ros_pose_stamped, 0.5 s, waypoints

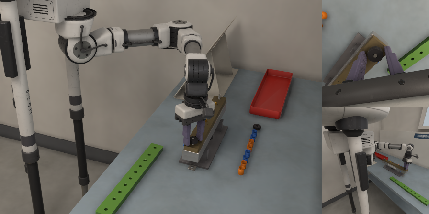R 672 -92 120, 1 0 -100, -62 -79 -1, 37. Base. Camera 919 -1130 797, -28 83 -47, 94 34 3
pose: {position: {x: 0.6718, y: -0.0924, z: 0.1197}, orientation: {x: -0.945, y: 0.326, z: -0.004, w: 0.003}}
gripper: {position: 0.0375}
base: {forward: 0.0000, left: 0.0000, turn_left: 0.000}

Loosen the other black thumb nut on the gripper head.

pose: {position: {x: 0.6718, y: -0.0926, z: 0.1195}, orientation: {x: -0.945, y: 0.326, z: -0.004, w: 0.003}}
gripper: {position: 0.0004}
base: {forward: -0.0001, left: 0.0001, turn_left: 0.000}
